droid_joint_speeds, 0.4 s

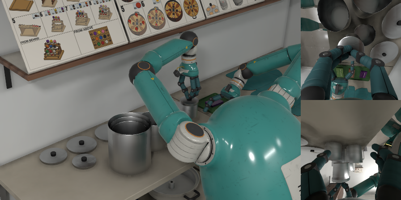R joints 61 115 -56 121 -20 50 -9, 375 -262 78, 0 77 -64, -100 0 0, 100, tips 0 -59 145, 12 58 147, -12 58 147. L joints 137 21 -74 75 -69 97 85, 427 -135 195, -7 0 -100, 100 -1 -7, 0, tips 0 8 142, 12 -6 144, -12 -12 145. Torso joints 361. Base. Camera -751 1185 1110, 64 -60 -47, -68 -73 1

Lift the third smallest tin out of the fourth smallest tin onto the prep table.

[0.00, 0.00, 0.00, 0.00, 0.00, 0.00, 0.00, 0.20, 0.000, 0.000, 0.000, 0.000, 0.000, 0.000, 0.000, 0.000, 0.000, 0.05, -0.12, 0.02, 0.19, 0.04, -0.09, 0.31, 1.00, 0.000, 0.000, 0.000, 0.000, 0.000, 0.000, 0.000, 0.000, 0.000, 0.000, 0.000, 0.000, 0.000]
